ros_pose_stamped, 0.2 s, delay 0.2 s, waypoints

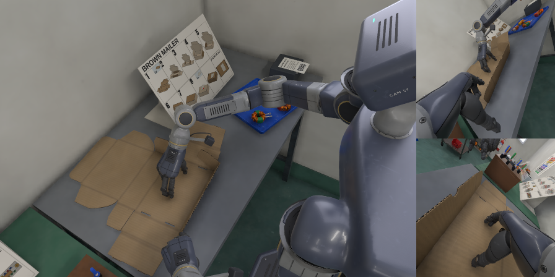R 527 25 16, 1 2 -100, -1 100 2, 88, tips 15 -5 125, 24 98 126, 6 98 126, -10 40 66, -22 39 59. L 348 245 92, 20 -19 -96, -70 66 -27, 72, tips 15 11 123, 16 -103 125, 5 -48 88, -11 -44 89, -22 -45 95. Base. Camera 105 477 922, 35 -56 -75, -88 -47 -6
right_pose: {position: {x: 0.5265, y: 0.0253, z: 0.0164}, orientation: {x: -0.005, y: 1.000, z: 0.011, w: 0.007}}
right_gripper: {position: 0.0880}
right_thumb: {thumb_x: 0.0149, thumb_y: -0.0052, thumb_z: 0.1246}
right_index: {index_x: 0.0241, index_y: 0.0979, index_z: 0.1255}
right_middle: {middle_x: 0.0065, middle_y: 0.0976, middle_z: 0.1256}
right_ring: {ring_x: -0.0104, ring_y: 0.0399, ring_z: 0.0659}
right_little: {little_x: -0.0216, little_y: 0.0393, little_z: 0.0592}
left_pose: {position: {x: 0.3477, y: 0.2450, z: 0.0924}, orientation: {x: -0.390, y: 0.910, z: -0.127, w: 0.055}}
left_gripper: {position: 0.0715}
left_thumb: {thumb_x: 0.0147, thumb_y: 0.0114, thumb_z: 0.1232}
left_index: {index_x: 0.0160, index_y: -0.1027, index_z: 0.1248}
left_middle: {middle_x: 0.0054, middle_y: -0.0476, middle_z: 0.0880}
left_ring: {ring_x: -0.0108, ring_y: -0.0437, ring_z: 0.0885}
left_little: {little_x: -0.0222, little_y: -0.0452, little_z: 0.0945}
base: {forward: 0.0000, left: 0.0000, turn_left: 0.000}

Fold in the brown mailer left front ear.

right_pose: {position: {x: 0.5267, y: 0.0249, z: -0.0024}, orientation: {x: -0.003, y: 1.000, z: 0.000, w: 0.001}}
right_gripper: {position: 0.0738}
right_thumb: {thumb_x: 0.0149, thumb_y: 0.0038, thumb_z: 0.1256}
right_index: {index_x: 0.0240, index_y: 0.0979, index_z: 0.1255}
right_middle: {middle_x: 0.0035, middle_y: 0.1066, middle_z: 0.1266}
right_ring: {ring_x: -0.0105, ring_y: 0.0399, ring_z: 0.0659}
right_little: {little_x: -0.0209, little_y: 0.0394, little_z: 0.0593}
left_pose: {position: {x: 0.3497, y: 0.2454, z: 0.0915}, orientation: {x: -0.389, y: 0.911, z: -0.126, w: 0.051}}
left_gripper: {position: 0.0713}
left_thumb: {thumb_x: 0.0148, thumb_y: 0.0115, thumb_z: 0.1232}
left_index: {index_x: 0.0154, index_y: -0.1057, index_z: 0.1235}
left_middle: {middle_x: 0.0063, middle_y: -0.0435, middle_z: 0.0789}
left_ring: {ring_x: -0.0103, ring_y: -0.0401, ring_z: 0.0672}
left_little: {little_x: -0.0222, little_y: -0.0392, little_z: 0.0625}
base: {forward: 0.0000, left: 0.0002, turn_left: 0.000}
